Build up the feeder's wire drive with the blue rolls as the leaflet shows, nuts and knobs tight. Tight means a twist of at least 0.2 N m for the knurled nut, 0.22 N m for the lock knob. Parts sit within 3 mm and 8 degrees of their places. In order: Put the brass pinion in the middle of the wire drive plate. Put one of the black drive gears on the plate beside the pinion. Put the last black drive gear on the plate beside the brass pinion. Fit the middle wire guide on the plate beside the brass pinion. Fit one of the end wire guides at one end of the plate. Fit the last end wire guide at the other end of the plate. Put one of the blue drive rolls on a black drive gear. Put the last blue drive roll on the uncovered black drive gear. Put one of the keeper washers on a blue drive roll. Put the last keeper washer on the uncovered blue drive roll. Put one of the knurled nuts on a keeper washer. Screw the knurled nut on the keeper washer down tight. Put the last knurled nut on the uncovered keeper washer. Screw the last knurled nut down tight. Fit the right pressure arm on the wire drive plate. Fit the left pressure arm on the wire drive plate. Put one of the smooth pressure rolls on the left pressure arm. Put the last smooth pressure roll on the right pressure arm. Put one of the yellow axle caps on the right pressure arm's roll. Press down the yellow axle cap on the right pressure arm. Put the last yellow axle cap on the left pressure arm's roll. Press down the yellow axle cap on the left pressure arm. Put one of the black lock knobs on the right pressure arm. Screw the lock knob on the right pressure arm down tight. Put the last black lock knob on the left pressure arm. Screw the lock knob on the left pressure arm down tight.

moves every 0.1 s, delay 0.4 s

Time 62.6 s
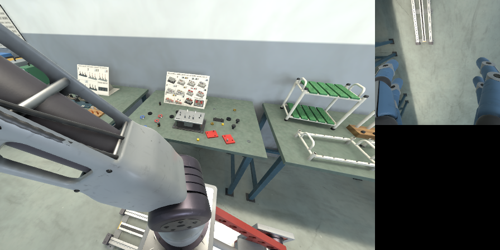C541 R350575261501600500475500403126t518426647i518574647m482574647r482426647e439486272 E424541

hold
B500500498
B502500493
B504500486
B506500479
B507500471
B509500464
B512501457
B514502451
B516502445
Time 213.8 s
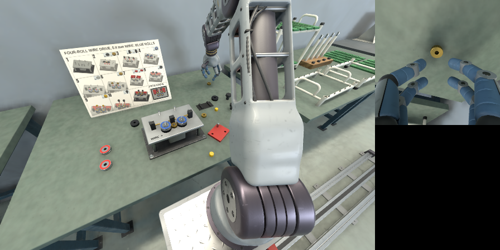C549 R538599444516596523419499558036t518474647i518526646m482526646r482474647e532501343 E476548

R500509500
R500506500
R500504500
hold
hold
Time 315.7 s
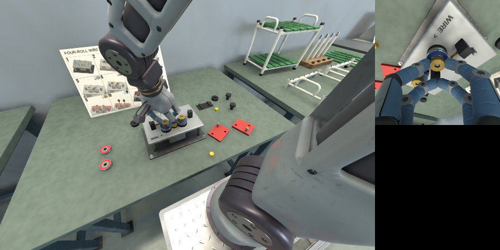C549 R482582330514596525413500550019t519483646i518518646m482506642r482495642e535468267 E476548

R501501495499551500500t500509497i500489496m500501500r500499500
R501501495499551500500t500508498i500490497m500502501r500498501
R500501496500550500500t500507498i500491497r500498501
R500501496500544500500
R499501497500535500500i500492498m500502501r500498501
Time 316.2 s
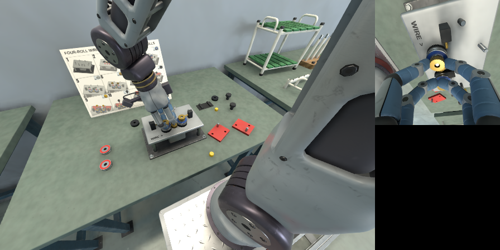C549 R484582327527596505484500599020t518482646i518518646m482507643r482494643e527469273 E476548

R500501498500521500500t500507498i500494499r500498501
R501501499t500506498i500495499m500503501r500497501
Ri500496499
R502502499499500500500t500506498i500497500m500503501r500497501
hold
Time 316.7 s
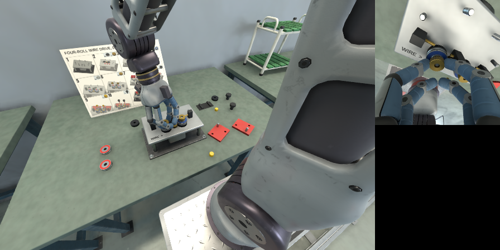C549 R484582324523596484558500581020t518481647i518518646m482509644r482492644e525469278 E476548

Ri499496499m500501500r500499500
R501502500500501500500t501515494i499484494m500488495r500512495
R500502500499504500500t501526487i499469484m500473485r500527485
R499502499499508500500t501536479i499457472m500464474r500536474
R499501499499512500500i499457472m500469477r500531477
R500501499500515500500i499457472
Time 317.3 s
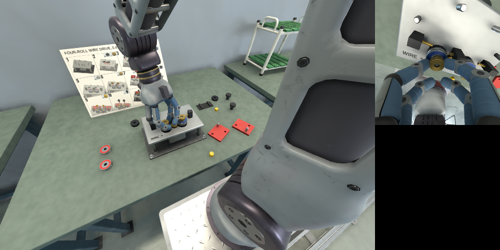C549 R483582324521596482564500577020t518481647i518517646m482513645r482488645e525469278 E476548

R500501499500517500500t500534480i499457472m500470479
R499501499500518501500i499457472
R499501500499518501500
R499501499500519500500
R499500499500519500500
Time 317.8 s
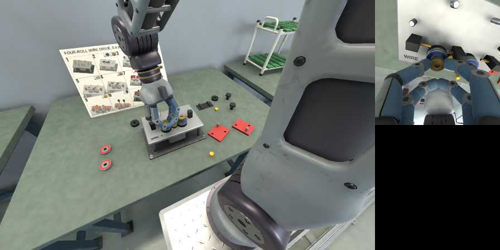C549 R483582324519596480573500568018t518483646i518517646m482505641r482496641e525470279 E476548

R499500499500518500500
R499501500500518500500
R499501500500519500500
R499500499500519500500
R499500499500519500500
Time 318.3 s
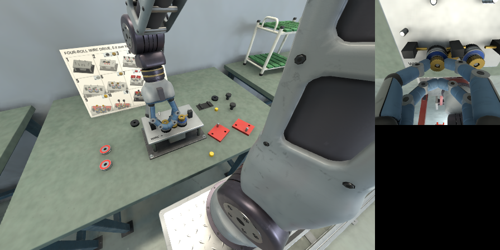C549 R482582323512596475591500542018t518483646i518517646m482505641r482496641e526469279 E476548

R499500499500518500500
R499500500500517500500
R499500500500515500500
R499500500500513500500i499457473
R500500499500509500500i499457473
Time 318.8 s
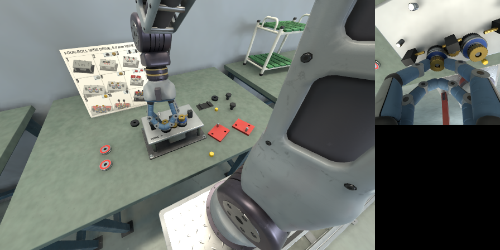C549 R481582323503596472600500508018t518483646i518517645m482505641r482496641e527469278 E476548

R500500499500505500500i499457473
Ri498457473
Ri498457473
R500500500500501500500i498457473
Ri498457473
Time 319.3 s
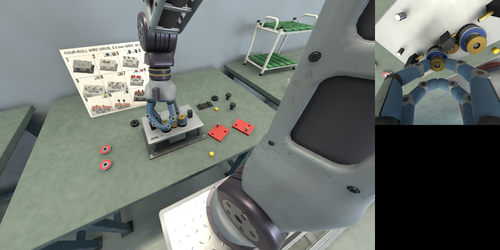C549 R480582323496596472599500486018t517483646i518517645m482505641r482496641e528469277 E476548

Ri498457473
R500500500500502500500i498457473
R500500500500503500500i498457473
R500500500500505500500i498457473
R500500500500507500500i498457473
R499500500500508500500t502534480i497457473
R499500500500508500500i497457473
Ri497457473
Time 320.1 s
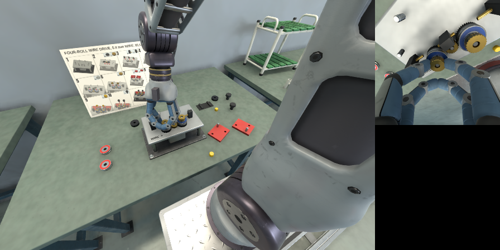C549 R480582323495596472598500482018t517483646i518517645m482505641r482496641e529469276 E476548

R500500499500503500500t500533480i497457473
Ri497457473
Ri497457473
Ri497457473
Rt500517492i498475489m500483491r500517491
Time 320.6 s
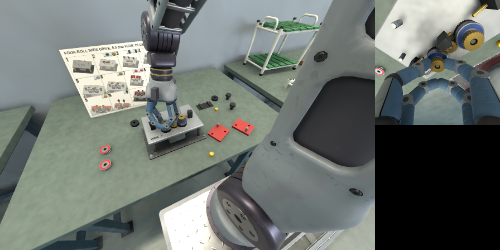C549 R479582323492596473596500472017t520484646i518517646m482505641r482496641e529469276 E476548

Rt501500500i500499500m500499500r500501500
Rt500499500i500500501m500501500r500499500
Ri500501500
Rt500501499m500500499r500500499
Rt500500499i500500499
Rt500497499i500503499m500503500r500497500
Rt499496500i500504499
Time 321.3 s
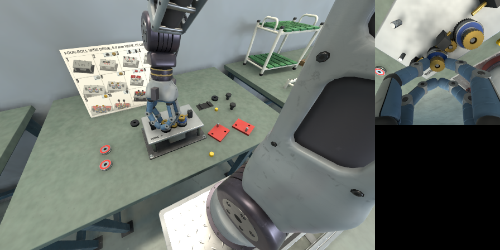C549 R479582323492596474596500471022t519481646i518519647m482507642r482494642e529469275 E476548

R500500500500496500500i500503500
R501500500500491500500t500499501i500501501m500507502r500493502
R502500500500483500500t500500501m500509503r500490503
R504498499500475500500m500510504r500489504
R504498499500473500500
R503500499500477500500m500504501r500495501
R501502500500485500500m500503500
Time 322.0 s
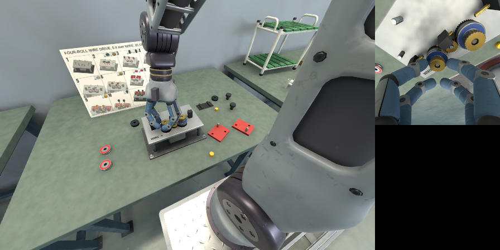C549 R480582323494596473598500479030t519477646i518523646m482513643r482488643e529469276 E476548

R501502500m500502500r500498500
hold
hold
hold
Rt500503500i500497500m500497500r500502500
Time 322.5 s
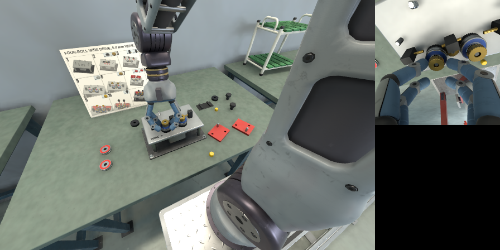C549 R481582322504596472599500515029t519477647i518523646m482522646r482478646e527469278 E476548

Rt500505500i500495500m500496500r500504500
Rt500502500
Rt499499499i500495500m500496500r500504500
Ri500495500m500496500r500504500
Ri500501500m500496501
Rm500496500r500504500
Rt500499500m500495500
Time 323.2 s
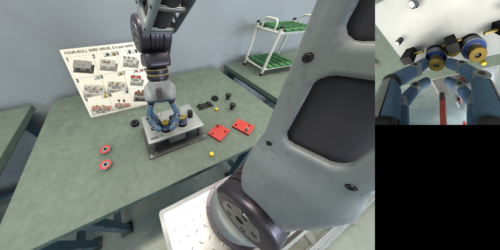C549 R481582322504596472599500515024t519479647i518519647m482519646r482480646e527469278 E476548

Rm500495500r500504501
Rm500495500r500504501
Ri500499500m500495500r500504500
Rm500495500r500506500
Rm500495500r500506500
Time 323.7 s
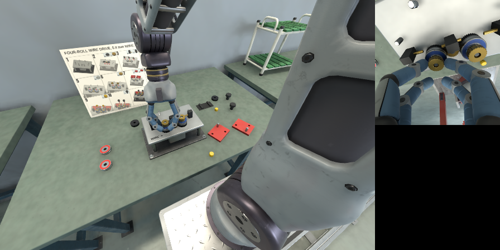C549 R481582322504596472599500515026t518477646i518519647m482514647r482485646e527469278 E476548

Rm500496500r500505500
Rt500506499i500490497m500491496r500509496
Rt500520493i500471487m500473484r500526484
Rt500530485i500458473m500460468r500540469
Rt500532483i500456470m500458465r500542466
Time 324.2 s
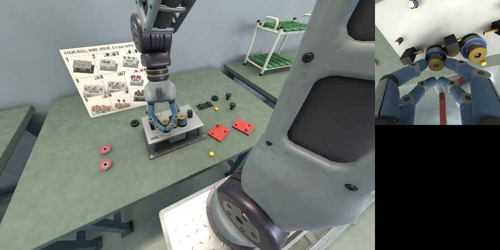C549 R481582322504596472599500515026t518477646i518519647m482507647r482492647e527469278 E476548

Ri500456470m500458465r500542466
hold
hold
R500499500
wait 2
R500499500500502500500
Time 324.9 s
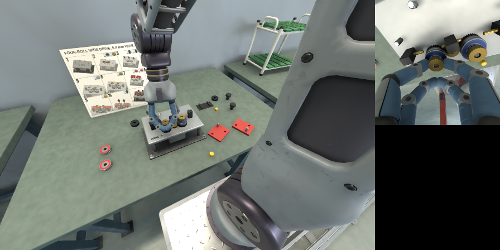C549 R481582323504596472599500514019t518481645i518516646m482504646r482495646e527469278 E476548

R499499500500505500500
R499499500500509500500t500529485i500458473m500461469r500539469
R498499500500512500500t501523490i500465481m500467478r500533478
R498499501500513500500t501520492i500469484m500470481r500530481
R498499501500513501500t501524489i500465480m500466476r500534477
R499499501500511501500t500527487i500461476m500462472r500537473
R499499500501508500500t500529484i500457471m500459467r500540468
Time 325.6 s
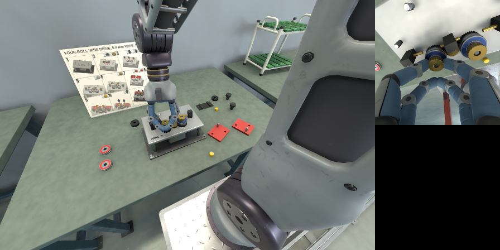C549 R481582322502596472600500506018t518481645i518515646m482504646r482495646e527469278 E476548

Rt500531483i500456470m500458465r500542466
R499499500500502500500
hold
hold
R500499500500501500500
